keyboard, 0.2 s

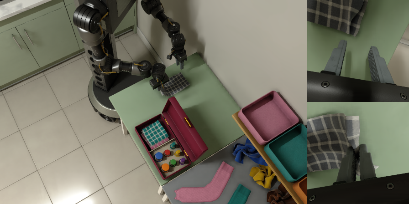R 98 1691 839, 8 100 -3, -86 6 -51, 8. L 232 1691 1009, 16 95 -26, -50 31 81, 36. Base. Camera 1753, 3 91 40, 100 -3 0

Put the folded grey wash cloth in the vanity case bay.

R> a6 r20 s8 k3 q4 l3
